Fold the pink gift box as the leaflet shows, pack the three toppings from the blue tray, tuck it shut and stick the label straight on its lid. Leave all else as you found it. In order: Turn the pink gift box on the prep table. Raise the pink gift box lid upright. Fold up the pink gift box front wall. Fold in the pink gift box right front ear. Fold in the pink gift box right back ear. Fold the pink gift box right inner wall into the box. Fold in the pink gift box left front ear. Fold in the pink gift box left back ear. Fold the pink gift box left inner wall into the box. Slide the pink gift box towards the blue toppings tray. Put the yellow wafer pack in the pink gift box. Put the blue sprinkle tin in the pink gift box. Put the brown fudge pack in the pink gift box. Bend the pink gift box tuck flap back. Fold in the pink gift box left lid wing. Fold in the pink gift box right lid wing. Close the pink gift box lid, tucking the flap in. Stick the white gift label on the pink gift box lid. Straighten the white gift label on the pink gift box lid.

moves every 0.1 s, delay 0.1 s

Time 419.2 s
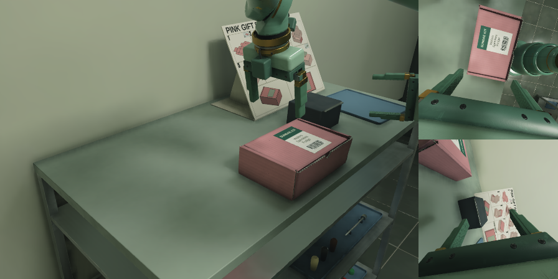C527 R608584483411512543491401508090e705534493 L536571428518597517569500428102e514491353

hold
hold
hold
hold
hold
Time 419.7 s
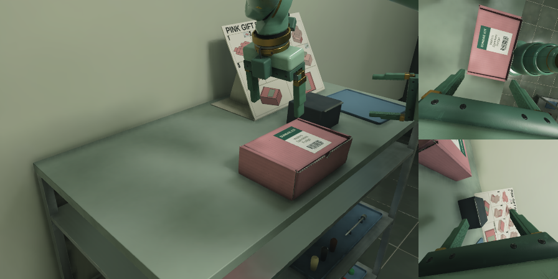C527 R608584483411512543491401508090e705534493 L536571428518597517569500428100e514490353

hold
hold
hold
hold
hold
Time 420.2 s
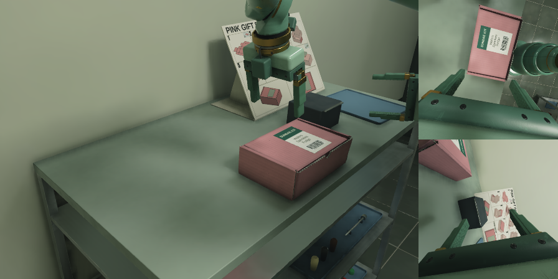C527 R608584483411512543491401508090e705534493 L536571428518597517569500428100e514490353

done
